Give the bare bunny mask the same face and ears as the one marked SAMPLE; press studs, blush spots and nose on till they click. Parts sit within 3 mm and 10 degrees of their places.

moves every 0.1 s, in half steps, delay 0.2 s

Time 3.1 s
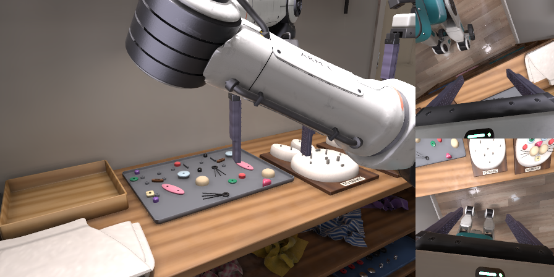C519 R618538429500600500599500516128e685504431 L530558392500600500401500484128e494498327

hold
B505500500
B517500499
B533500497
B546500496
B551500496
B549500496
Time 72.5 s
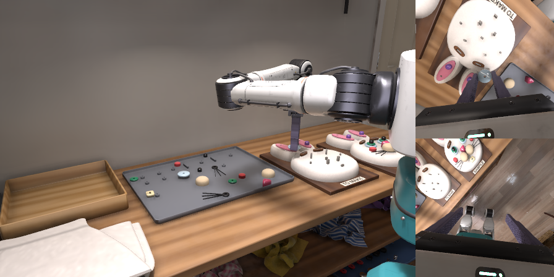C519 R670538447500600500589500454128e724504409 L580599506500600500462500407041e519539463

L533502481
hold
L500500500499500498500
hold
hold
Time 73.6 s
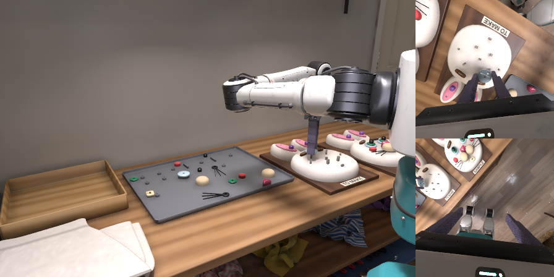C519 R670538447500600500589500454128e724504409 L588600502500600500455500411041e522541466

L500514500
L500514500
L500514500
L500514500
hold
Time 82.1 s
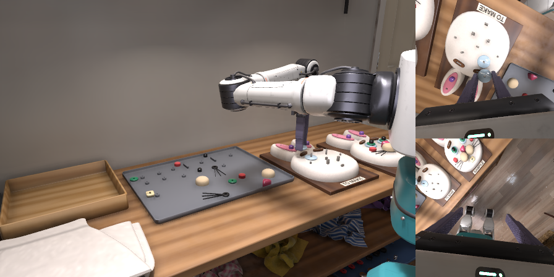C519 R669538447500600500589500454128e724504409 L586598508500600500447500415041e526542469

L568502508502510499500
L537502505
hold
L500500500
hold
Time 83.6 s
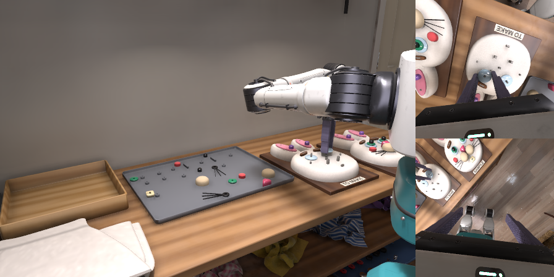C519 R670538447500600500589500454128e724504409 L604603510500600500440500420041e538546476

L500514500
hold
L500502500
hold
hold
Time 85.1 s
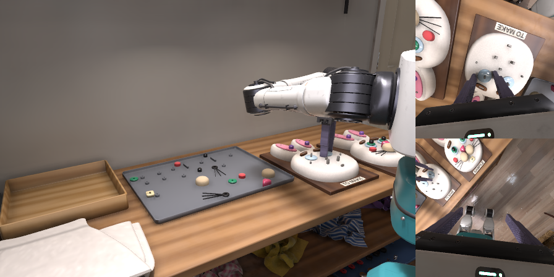C519 R669538447500600500589500454128e724504409 L604606510500600500440500420050e538546475

L456452488500492500500
L421470475500486500497
L404488470500486500500
L398498469500486500493
L398504469498486501500
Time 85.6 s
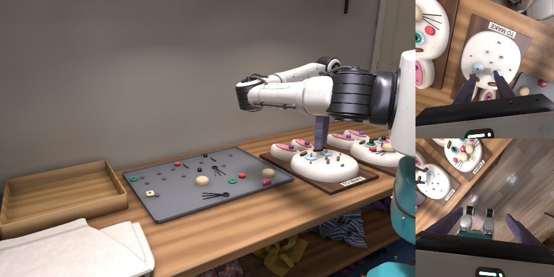C519 R669538447500600500589500454128e724504409 L592596506500600501446501416053e525541468

L400504468498486501500
L400506468497484499500
L400508468497484499497
L401514470500486500507
L401522470501486502500
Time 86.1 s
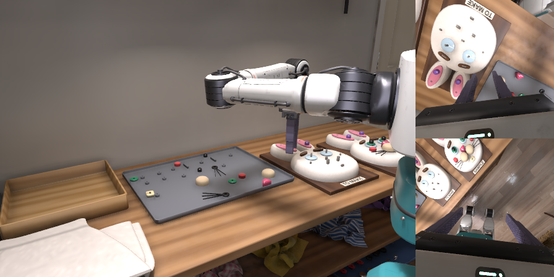C519 R669538447500600500589500454128e724504409 L564597497500600500458500409042e505532446

L401524470498486501500
L401524470498486501497e478464423
L401526470500486500500e484472429
L405524472500486500496
L419520475500486500506
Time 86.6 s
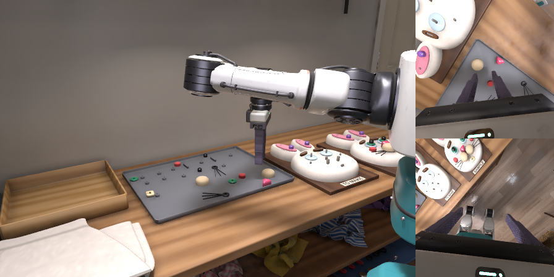C519 R670538447500600500589500454128e724504409 L534604488500600500472500404043e497521424

L439518480498490501500
L466510489
L488502496501498502500
hold
hold
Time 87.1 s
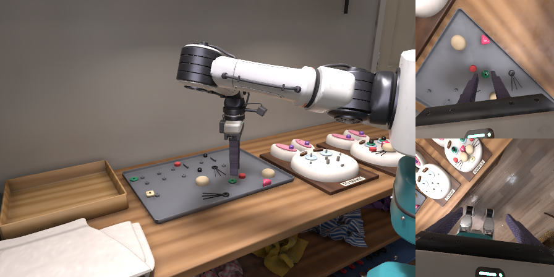C519 R669538447500600500589500454128e725504409 L520608483501600500479500402039e496517416

hold
hold
L496520501
L492536503
L494536502
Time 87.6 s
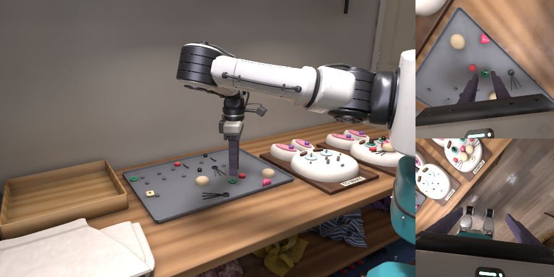C519 R670538447500600500589500454128e724504409 L520609483500600500479500402039e496517416

L497528499500500500494
L500520500
L500512500
L500504500500500500504
L500500500
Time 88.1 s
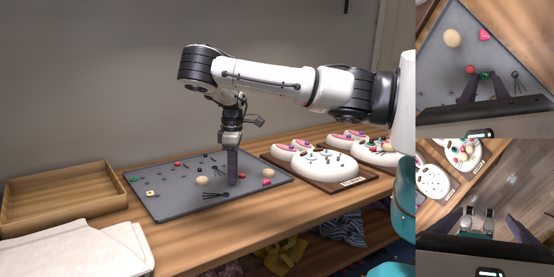C519 R669538447500600500589500454128e724504409 L519616484500600500479500402033e497518419

L500500500500500500495
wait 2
L500500500500500500505
hold
L500500500500500500490
hold
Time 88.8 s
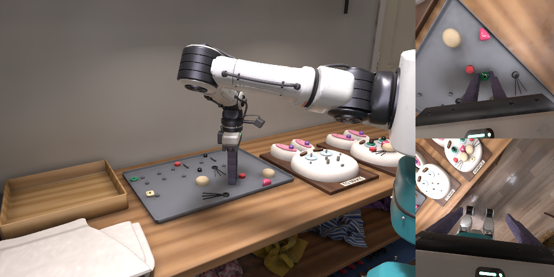C519 R669538447500600500589500454128e724504409 L519616484500600500479500402028e497518419

hold
hold
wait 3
L500474500
L506448501e498498482
L534442508500502500500e499506498
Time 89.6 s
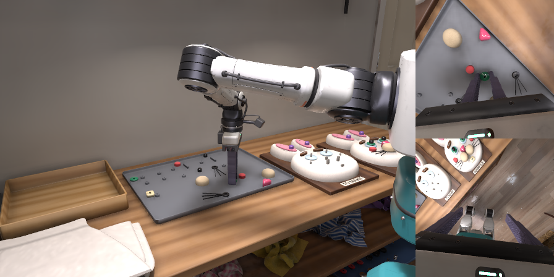C519 R669538447500600500589500454128e724504409 L519616484500600500479500402028e497517418

L564448517500504500500
L585462523
L595474524499504498500
L598480524499504498500
L598482524500504500500
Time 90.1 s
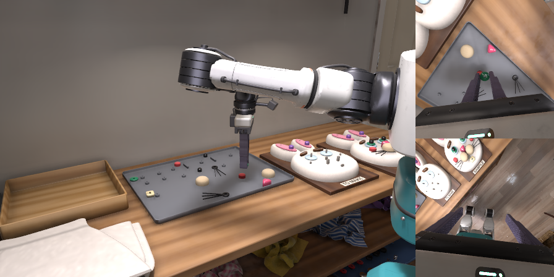C519 R670538447500600500589500454128e724504409 L537602488500600500477500403028e497521426

L598484524
L598484524500504500500
L599490526
L599500526500504500500
L599504526
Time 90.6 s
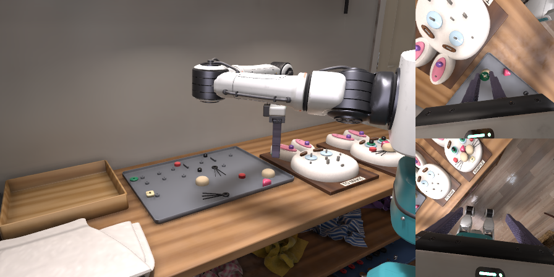C519 R669538447500600500589500454128e724504409 L561597494500600500474500403028e506532448

L596506525502502499500e565530572
L581506521502504499500e555522555
L560504515
L533504507
hold
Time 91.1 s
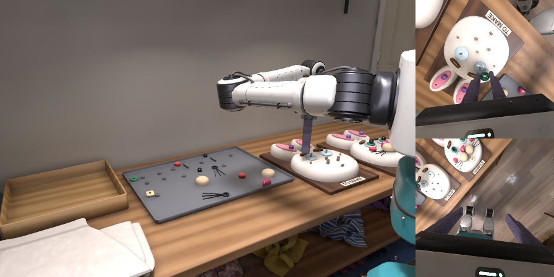C519 R670538447500600500589500454128e724504409 L586599501499600500471500404028e522541466

L500500500
hold
hold
L496504501
L494508502
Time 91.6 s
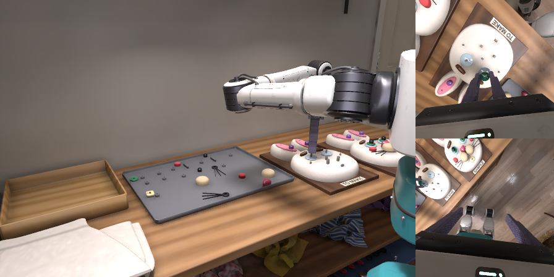C519 R670538447500600500589500454128e724504409 L588599502500600500471500404028e523542467

L497510502
L500510500
L500512500
L500514500
L500520500
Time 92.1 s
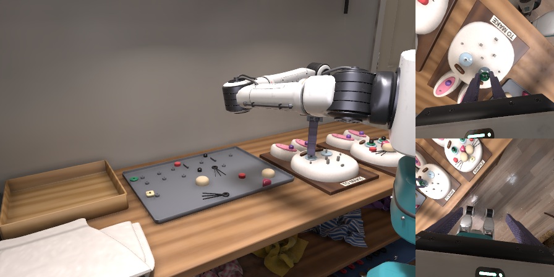C519 R670538447500600500589500454128e725504409 L588601502500600500471500404028e522542466

L499526498
hold
L502518499
L500514500
hold
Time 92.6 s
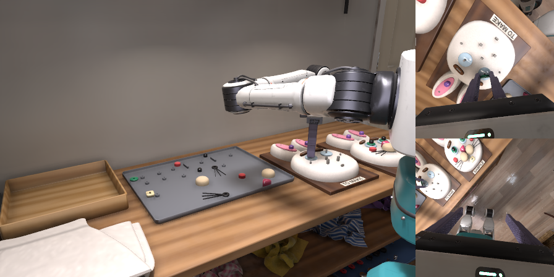C519 R670538447500600500589500454128e725504409 L588602502500600501471501404028e522542466

L500512500
L500500500
L500488500
L500486500
hold
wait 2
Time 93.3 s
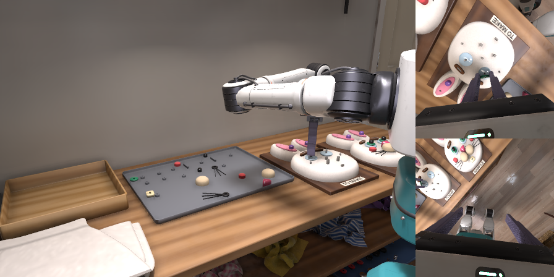C519 R670538447500600500589500454128e724504409 L588601502500600500471500404028e522542466

L488480501
L471464503501500504500
L441472508503500512500
L411488514505500518500
L398496512506500520500
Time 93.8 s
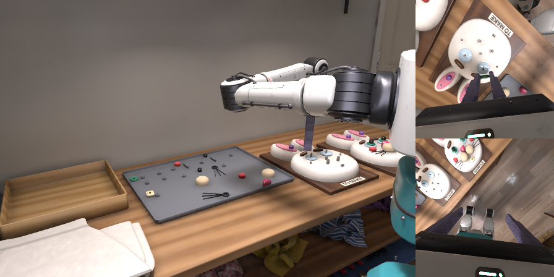C519 R670538447500600500589500454128e724504409 L580596503496600502471500404028e520540464

L395498512507500522500
L395498512507500524500
L396500514505500523500
L401510513507500522500
L410522512507500522500
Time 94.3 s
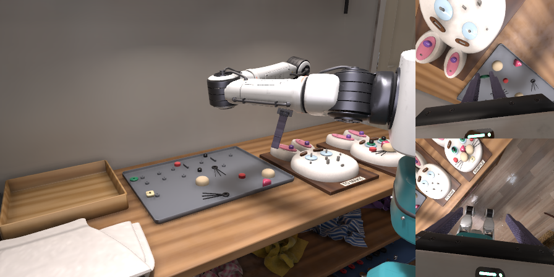C519 R670538447500600500589500454128e725504409 L552595506476597507471500404028e510535454

L441552508506500520500
L474578505506500516500
L494578502
L502562499
L502538499
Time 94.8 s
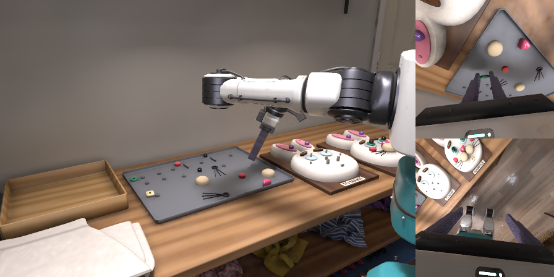C519 R670538447500600500589500454128e725504409 L538610508461591511471500404028e508536451

L501520502
L503508501500500500500
L502502499
hold
hold
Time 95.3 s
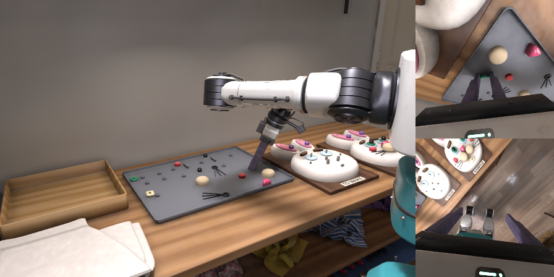C519 R670538447500600500589500454128e724504409 L538615508461591512471500404028e509537452

L500500500500500500515
L500500500500500500511
hold
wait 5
L500478500
L500460500499500498500
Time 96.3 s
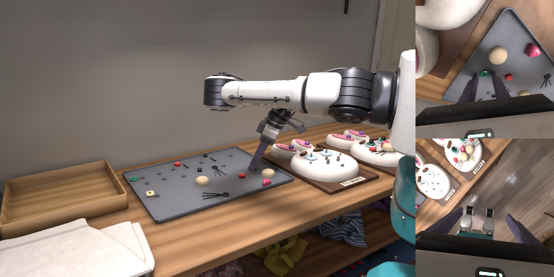C519 R669538447500600500589500454128e724504409 L538615508461591512471500404039e509537452

L503460498494500484500
L508468497491500468500
L511470498488500460500
L512476497487500458500
L511500498488500464500
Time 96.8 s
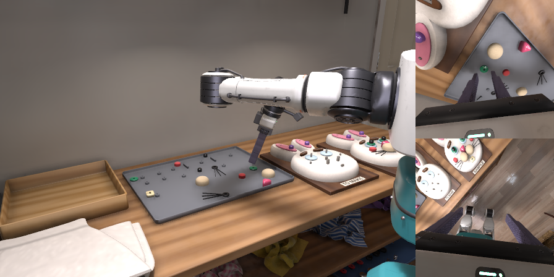C519 R669538447500600500589500454128e724504409 L539607507476597507471500404039e505532446

L506522498493500476500
L502520499497500488500
hold
hold
L494520502
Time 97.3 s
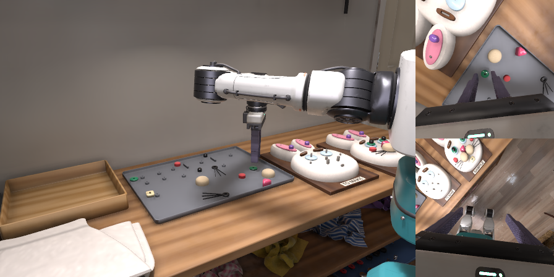C519 R669538447500600500589500454128e725504409 L541608507500600500471500404039e503530443

L488538503
L491538501
L498528501500500500494
L500518500
L500512500
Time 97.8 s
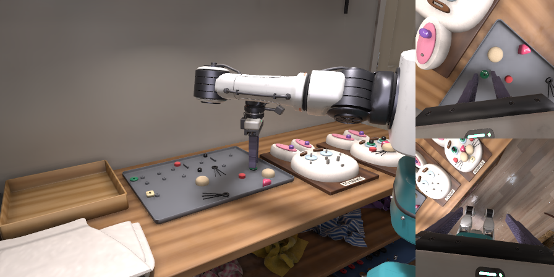C519 R669538447500600500589500454128e725504409 L539614507500600500471500404039e504530444

L500506500500500500504
hold
L500498500500500500496
hold
L500500500500500500497
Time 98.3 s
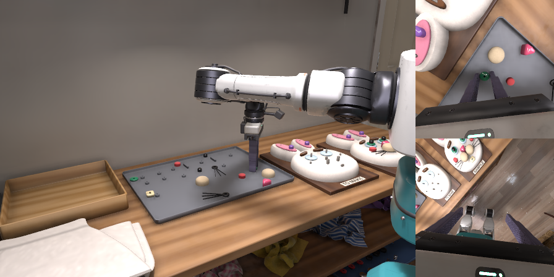C519 R670538447500600500589500454128e725504409 L540617507500600500471500404029e504531444

L500500500500500500490
hold
hold
hold
L500474500
L504446499
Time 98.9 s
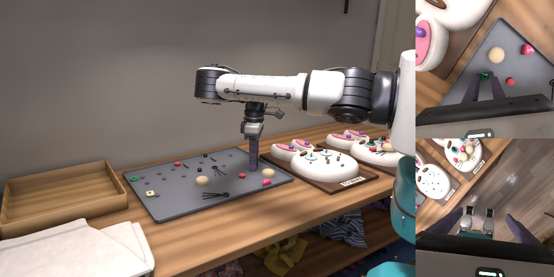C519 R669538447500600500589500454128e724504409 L540616507500600500471500404028e504531444

L531432496500502500500
L559432492500504500500
L580444490500504500500
L593462489499506498500
L602482488497506499500
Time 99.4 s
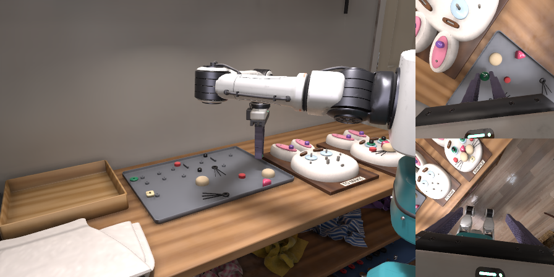C519 R669538447500600500589500454128e724504409 L548601506500600501469501405028e505531446

L605496488500504500500e540526557
L604504486500504500500e546522556
L599506487500506500500e550524553
L584506490e547522546
L567504492501502497500e539514534
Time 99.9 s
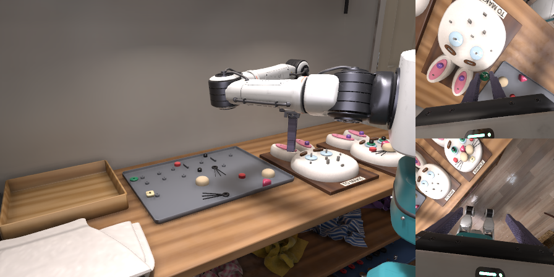C519 R669538447500600500589500454128e724504409 L579598503499600500464500407028e517539462

L537502495499502498500
hold
hold
hold
L497506502
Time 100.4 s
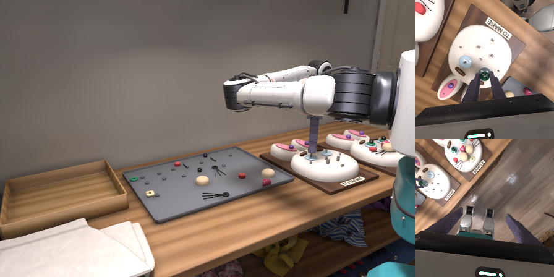C519 R669538447500600500589500454128e724504409 L588599501500600500463500407028e523541466

L495510503
L497510502
L498510501
L500510500
L500514500
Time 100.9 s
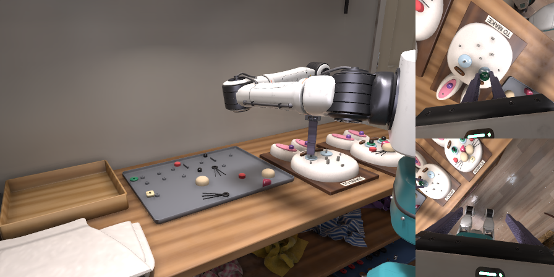C519 R669538447500600500589500454128e724504409 L588601502500600500463500407028e522541466

L500520500500500500500
L500526500
L500524500
hold
hold
